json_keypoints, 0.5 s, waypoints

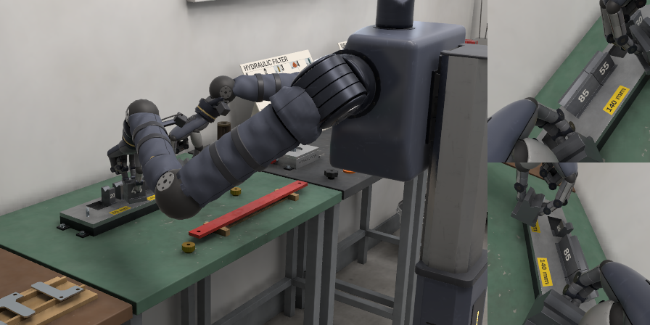R 634 -82 99, 0 0 -100, 69 72 0, 24, tips 15 27 124, 24 66 125, 7 66 125, -10 41 56, -22 41 51. L 634 114 102, -1 0 -100, -90 43 0, 24, tips 15 -27 124, 25 -65 125, 6 -66 125, -10 -43 56, -22 -41 51. Base. Camera -489 1329 689, 53 -79 -31, -83 -56 1
{"right": {"points": [633.9, -81.4, 219.1, 618.6, -97.3, 99.1, 648.9, -65.7, 99.0], "thumb": [15.5, 27.0, 124.3], "index": [23.7, 65.7, 125.5], "middle": [7.1, 65.9, 125.3], "ring": [-10.2, 41.4, 56.5], "little": [-21.7, 41.1, 51.1]}, "left": {"points": [634.9, 114.5, 222.5, 614.2, 123.5, 102.6, 653.8, 104.7, 102.4], "thumb": [15.2, -26.8, 124.0], "index": [24.7, -65.4, 125.1], "middle": [6.3, -65.8, 125.2], "ring": [-9.7, -43.0, 55.8], "little": [-21.9, -41.4, 50.7]}, "base": [0.0, 0.0, 0.000]}

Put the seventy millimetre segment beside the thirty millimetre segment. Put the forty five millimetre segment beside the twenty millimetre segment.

{"right": {"points": [672.3, -97.3, 247.3, 658.8, -103.5, 127.3, 685.3, -91.1, 127.3], "thumb": [19.2, 61.2, 109.9], "index": [20.8, 47.5, 119.4], "middle": [5.8, 48.7, 117.8], "ring": [-10.1, 42.9, 55.8], "little": [-21.5, 41.7, 50.4]}, "left": {"points": [695.2, 128.9, 244.7, 680.5, 131.3, 124.7, 708.7, 125.1, 124.6], "thumb": [18.4, -59.6, 110.3], "index": [21.8, -47.8, 119.0], "middle": [5.3, -48.9, 117.9], "ring": [-9.8, -43.3, 55.7], "little": [-21.5, -41.5, 50.7]}}
